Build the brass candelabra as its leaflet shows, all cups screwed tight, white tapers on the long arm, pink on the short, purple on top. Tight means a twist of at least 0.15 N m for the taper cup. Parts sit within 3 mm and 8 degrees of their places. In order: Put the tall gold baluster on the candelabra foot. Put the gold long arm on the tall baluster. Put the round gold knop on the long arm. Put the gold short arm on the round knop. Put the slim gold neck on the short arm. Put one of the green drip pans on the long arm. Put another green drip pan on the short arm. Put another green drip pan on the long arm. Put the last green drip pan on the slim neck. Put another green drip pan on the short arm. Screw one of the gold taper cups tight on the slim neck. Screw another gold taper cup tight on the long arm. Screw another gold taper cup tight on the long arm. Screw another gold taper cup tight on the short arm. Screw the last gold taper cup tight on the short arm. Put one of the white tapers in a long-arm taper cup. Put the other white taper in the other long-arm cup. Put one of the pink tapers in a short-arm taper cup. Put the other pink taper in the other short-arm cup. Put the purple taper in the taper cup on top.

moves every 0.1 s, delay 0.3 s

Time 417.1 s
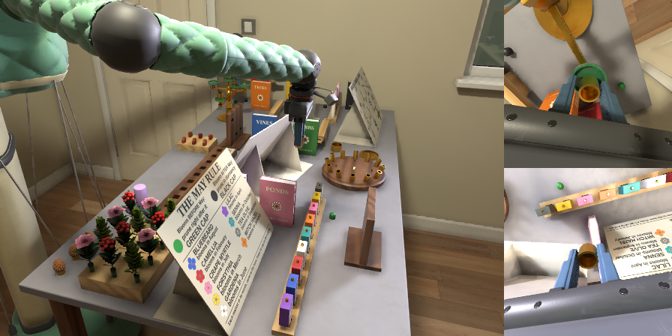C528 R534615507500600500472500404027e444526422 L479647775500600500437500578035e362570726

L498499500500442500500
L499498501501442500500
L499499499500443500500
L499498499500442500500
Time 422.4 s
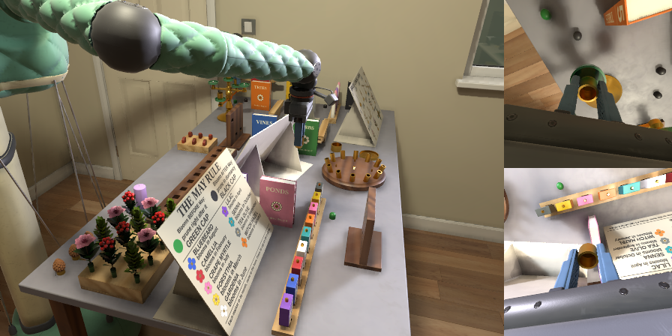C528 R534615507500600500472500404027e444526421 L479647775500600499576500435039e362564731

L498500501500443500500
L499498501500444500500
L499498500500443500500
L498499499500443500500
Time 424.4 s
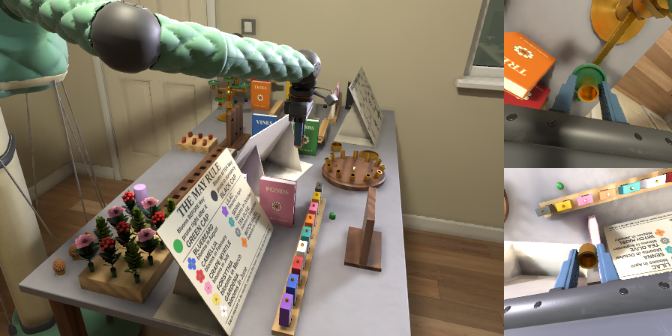C528 R534615507500600500472500404027e444526422 L479647775499600500405499470035e364576722

L498499500500443500500e517498489
L499499499500444500500
L498498501501459500500
L498499500500481500500
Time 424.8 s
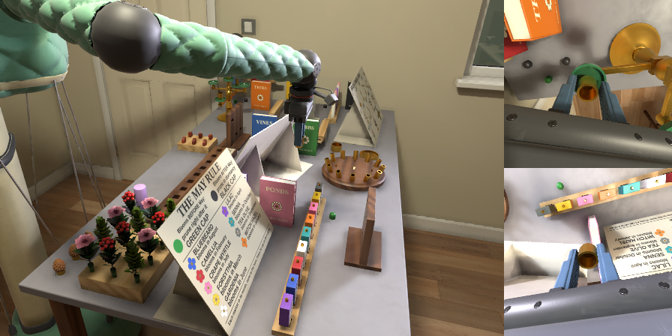C528 R534615507500600500472500404027e444526422 L479647775499600500449499414035e364579720

hold
hold
hold
hold
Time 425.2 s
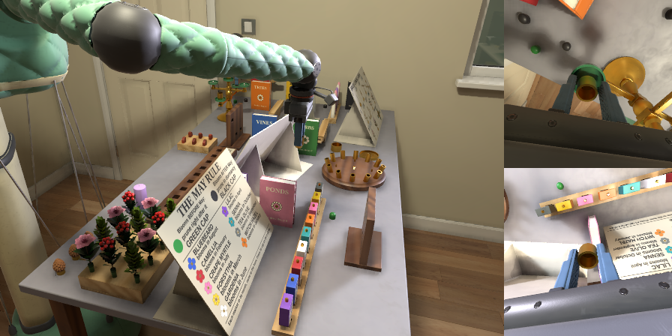C528 R534615507500600500472500404027e444526421 L479647775499600499503499400035e365580718

L498498500500524499482
L498498500500548499500
L498498501500559499500
L498498499500556500500e513485501
L498498499500558500500
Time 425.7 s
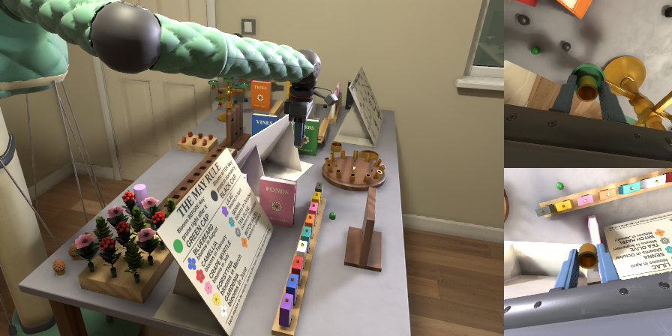C528 R534615507500600500472500404027e444526421 L479647775500600500492499400035e365580719

L499499499500558500500
L499499499499558500500
L499499499499557500500
L499499500500557500500e515486499
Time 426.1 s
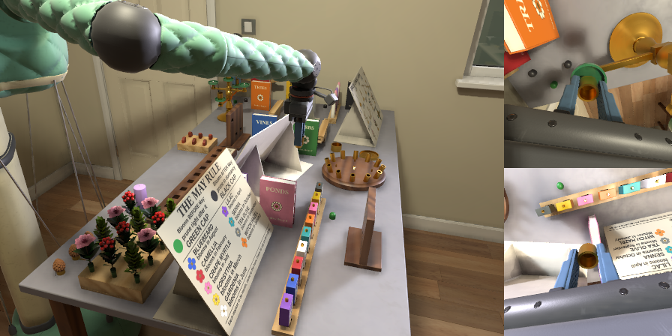C528 R534615507500600500472500404027e444526422 L479647775500600500414500448027e363576722

L499499499500557500500
L499499499499557500500
L499499499499558500500
L499499499500558500500
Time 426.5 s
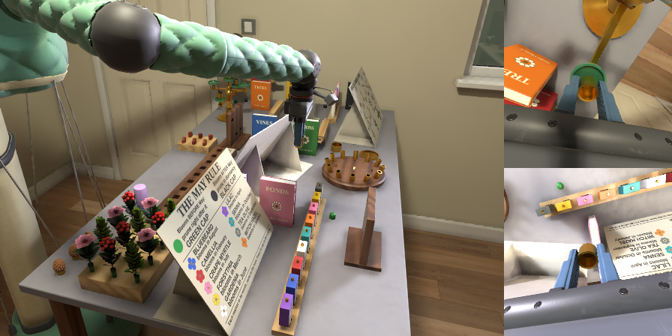C528 R534615507500600500472500404027e444526422 L479647775500600500402500518027e363574724

L499499499500556500500
L499499499500557500500
L499499499500557500500e516489496
L499499499500557500500
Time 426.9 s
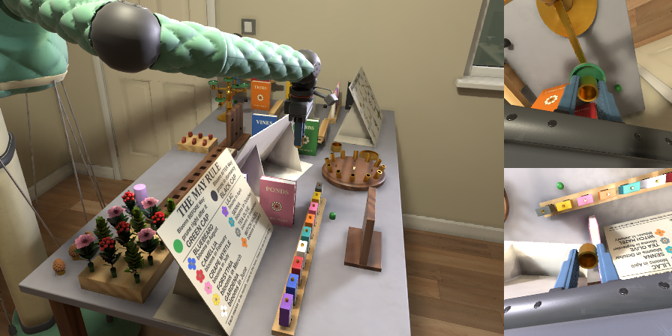C528 R534615507500600500472500404027e444526422 L479647775500600500456500590027e362571726

L499499499500558500500
L499499499500557500500
L499499498500556500500
L499499498499558500500
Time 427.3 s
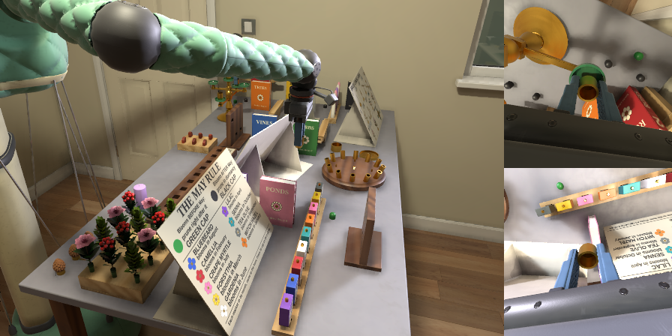C528 R534615507500600500472500404027e444526422 L479647775500600500536500593027e362568728

L499499498499558500500e517492493
L499499498500556500500
L499499499500557500500
L498499499499557500500
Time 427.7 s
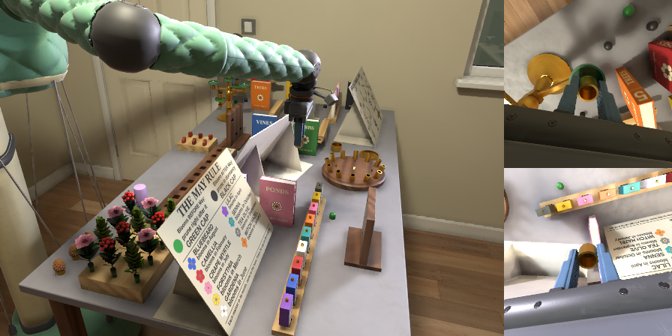C528 R534615507500600500472500404027e444526422 L479647775500600500589500546027e362567729

L498499499499557500500
L498499499500555500500e517493493
L498499499500538500500
L498499499500517500500
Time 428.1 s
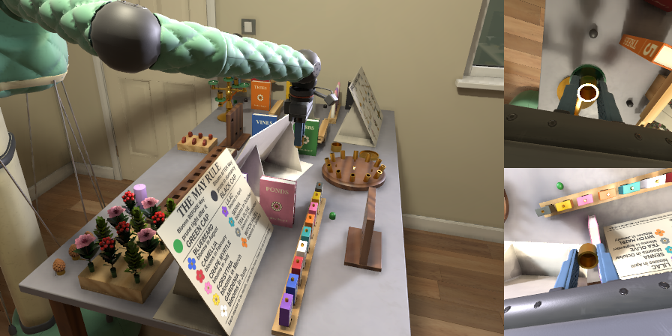C528 R534615507500600500472500404027e444526421 L479647775500600500594500466027e362565730

hold
hold
L498498499500500500500
hold
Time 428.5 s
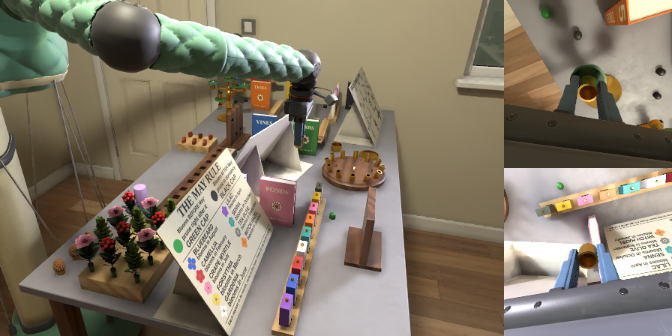C528 R534615507500600500472500404027e444526422 L479647775500600500563500422027e362562731

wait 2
L498498499500495500515
L498498499500476500508
L498499499499455500500
L498499499500444500500
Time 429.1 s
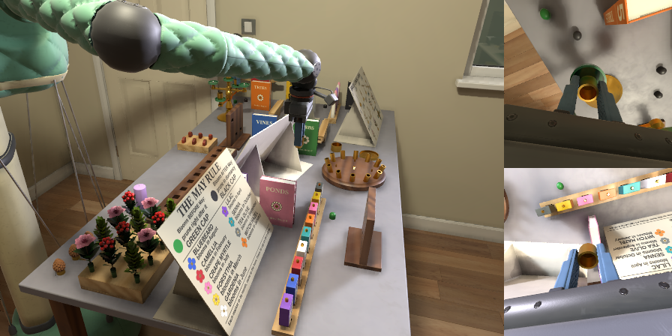C528 R534615507500600500472500404027e444526421 L479647775500600500564500423027e362563731

L498499500500443500500
L499499500500443500500e518502488
L499499501500443500500
L499498500500443500500
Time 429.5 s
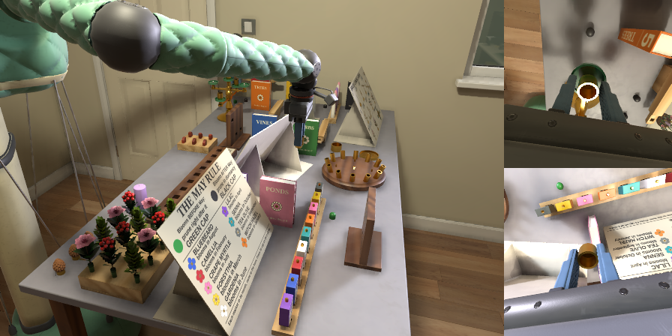C528 R534615507500600500472500404027e444526421 L479647775500600500599500484035e362565730

L498498499500444500500
L497499500500443500500
L498499500500442500500
L498499500500443500500e518500488
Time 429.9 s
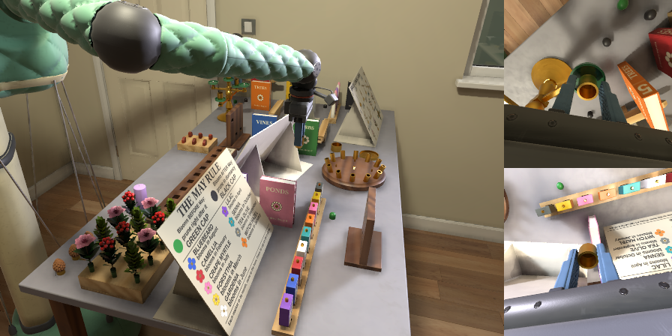C528 R534615507500600500472500404027e444526422 L479647775500600500585500553035e362566729

L498499500500442500500
L498498501500443500500
L498499500500444500500
L499499499500443500500
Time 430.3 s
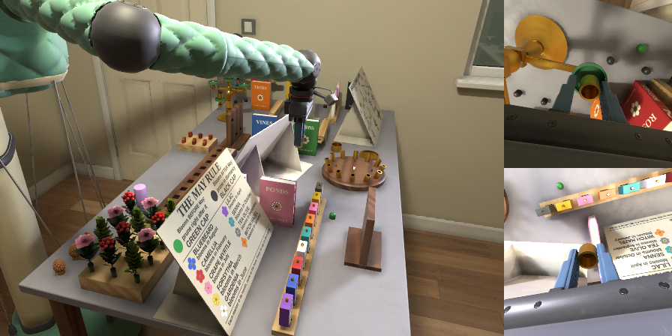C528 R534615507500600500472500404027e444526421 L479647774500600500518500598035e362569728

L499499499500443500500
L498498499500442500500e516501489
L497499500500443500500
L498499501500443500500
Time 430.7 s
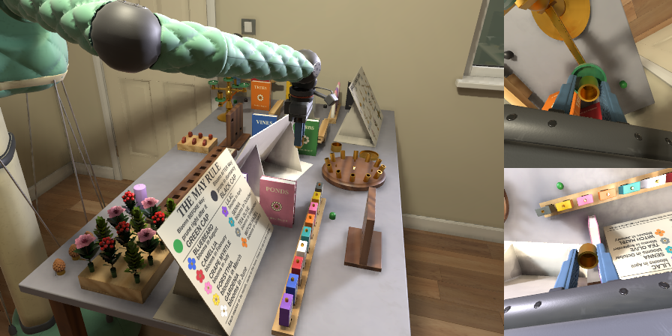C528 R534615507500600500472500404027e444526422 L479647774500600500440500580035e362571726

L499499500500444500500
L498499500500443500500
L498499499500443500500e516500489
L498499500500442500500
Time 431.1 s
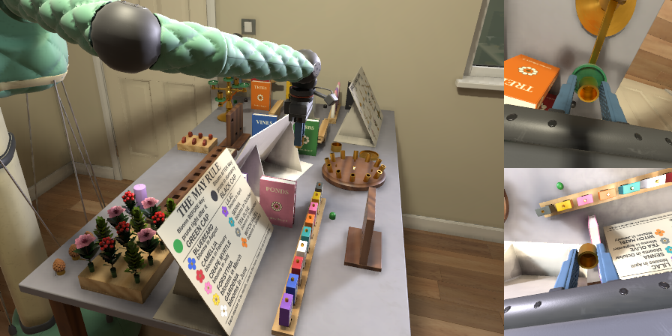C528 R534615507500600500472500404027e444526421 L479647775500600500401500511035e363574724

L498498501501443500500
L498499500501443500500
L498499500500443500500
L499498499500443500500e518498487
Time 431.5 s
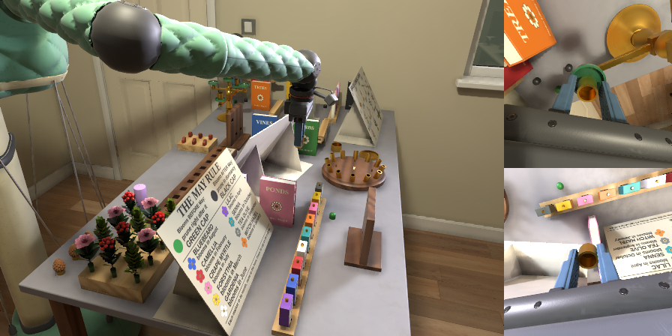C528 R534615507500600500472500404027e444526422 L479647775500600499425499434035e364576722

L499499500500460500500
hold
L498499500500496500500
hold
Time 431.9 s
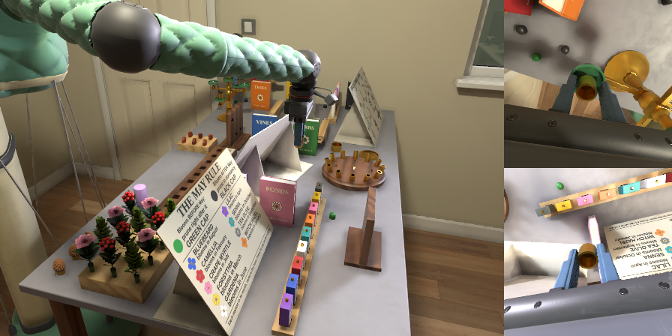C528 R534615507500600500472500404027e444526422 L480647775500600499500499400035e365579718

hold
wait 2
L498499501501524499482
L498499501501548499500
L497499501500558500500
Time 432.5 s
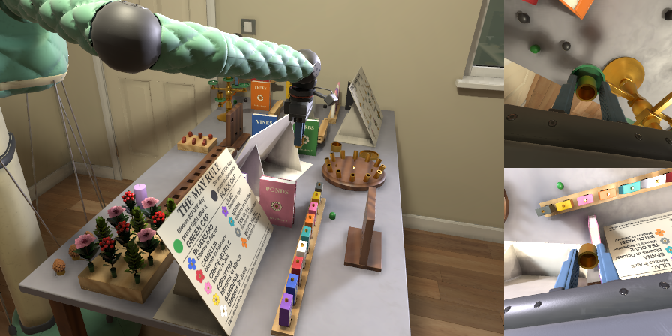C528 R534615507500600500472500404027e444526422 L479647775499600499503499400035e365580718

L497498500500557500500e512485503
L498498499500557500500
L498498500500557500500
L498498500500557500500
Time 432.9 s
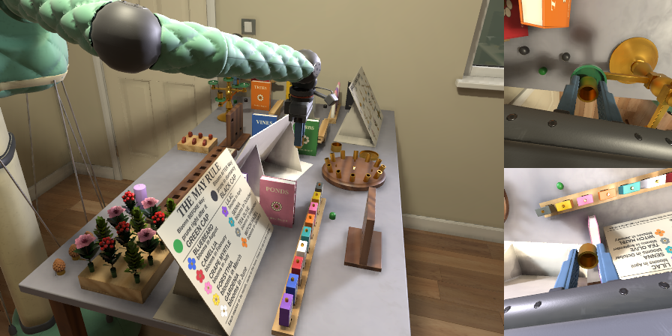C528 R534615507500600500472500404027e444526422 L480647775500600500451500413027e364578720

L498498500500557500500
L498498500500557500500
L498498500500557500500e515487499
L499498500500557500500
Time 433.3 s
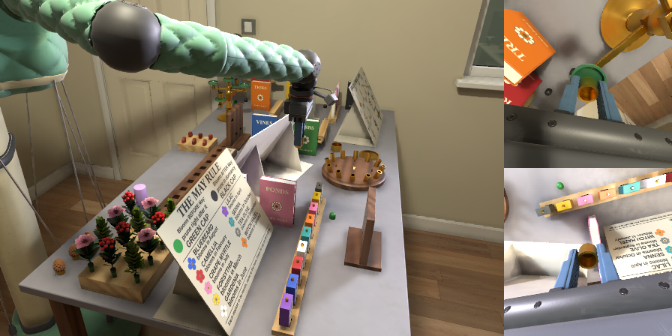C528 R534615507500600500472500404027e444526422 L479647775500600501403500477027e363575723

L499498500500557500500
L499498500501557500500
L499498500501558500500
L500498499501557500500
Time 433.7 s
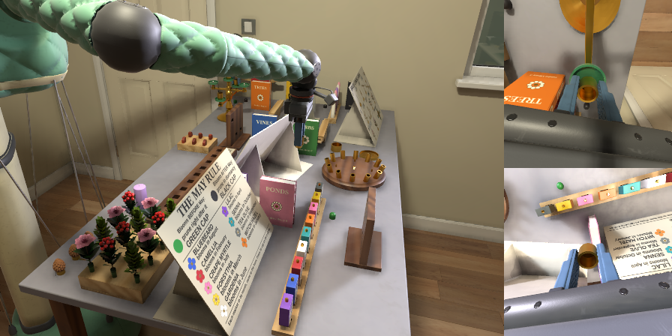C528 R534615507500600500472500404027e444526422 L479647775500600500417500556027e362572725

L500498499500558500500e516489495
L500498499500557500500
L499498499500557500500
L499498499501557500500
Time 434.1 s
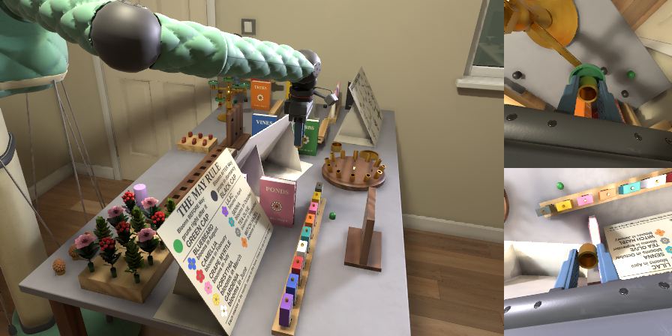C528 R534615507500600500472500404027e444526422 L479647775501600500496500600027e362569728

L499498498501556500500
L500498498500557500500e517491494
L500498498500558500500
L499498498500557500500
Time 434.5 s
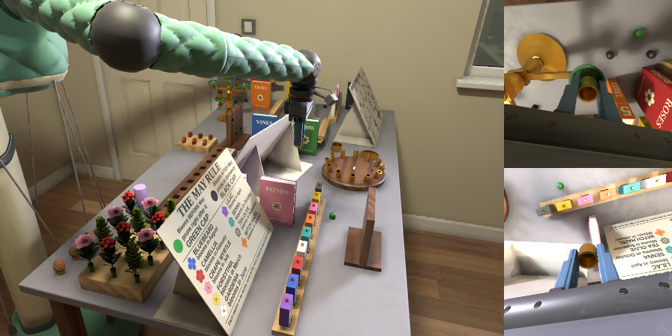C528 R534615507500600500472500404027e444526422 L479647775500600500570500571027e361567729

L499498498500556500500
L499498498500558500500
L499498498500558500500
L498498498500556500500e517494492
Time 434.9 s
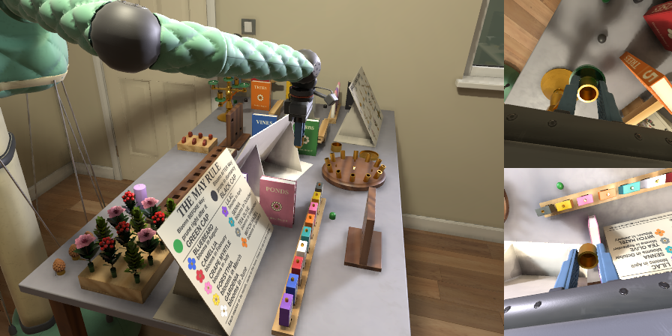C528 R534615507500600500472500404027e444526421 L479647776500600500600500497027e362565730

L498498498500539500500
L498498498500518500500
hold
hold
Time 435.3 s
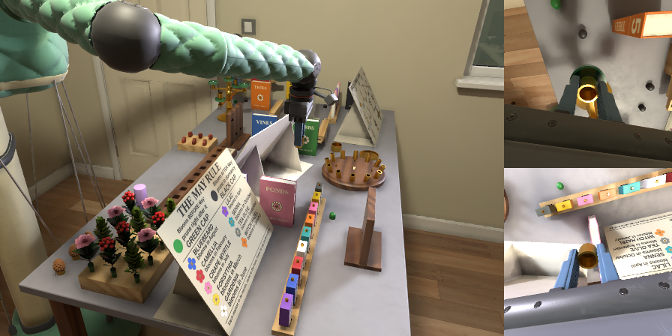C528 R534615507500600500472500404027e444526421 L479647775500600500567500426027e362562731

L497498499500500500500
hold
hold
hold
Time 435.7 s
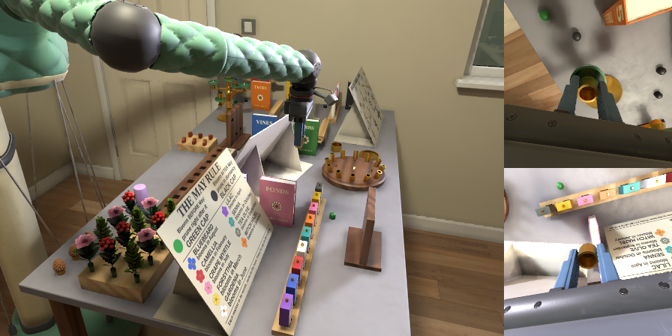C528 R534615507500600500472500404027e444526421 L479647775500600500562500421027e362562731

L498498499500495500515
L498498499500477500508e517508485
L498498498500457500500
L497499498500445500500
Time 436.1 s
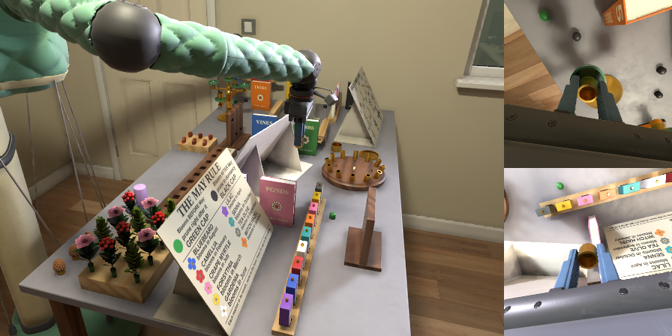C528 R534615507500600500472500404027e444526421 L479647775500600500563500422027e362563731

L498499500500442500500
L498500501499443500500
L499501500500443500500
L499500500500443500500
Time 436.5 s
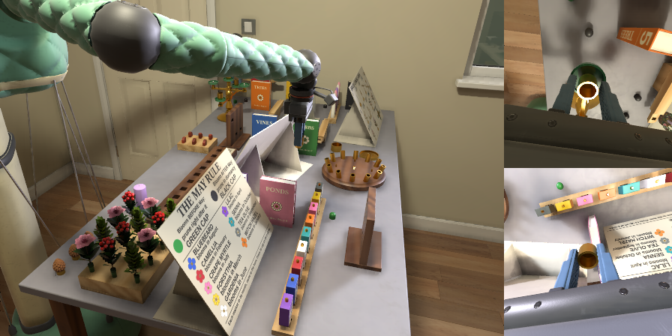C528 R534615507500600500472500404027e444526421 L479647775500600500596500471035e361566730

L498498500500443499500
L497498500500443499500
L498499499500443500500
L499499500500442500500
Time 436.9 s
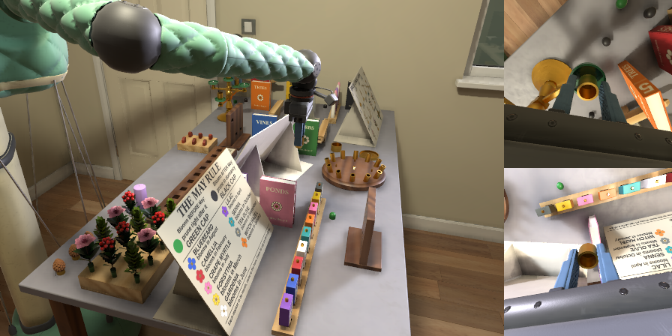C528 R535615507500600500472500404027e444526422 L479647775500600500580500559035e362570727

L499499500500443500500e518500487
L498499500500442499500
L498498500500442499500
L497499500499442500500
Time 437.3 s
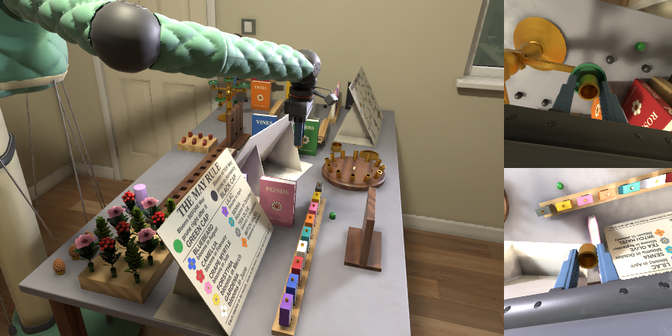C528 R534615507500600500472500404027e444526421 L479647775500600501521499598035e362572725

L498499500499443500500
L498499500500443499500e517500489
L498499499500442499500
L498498500500444500500
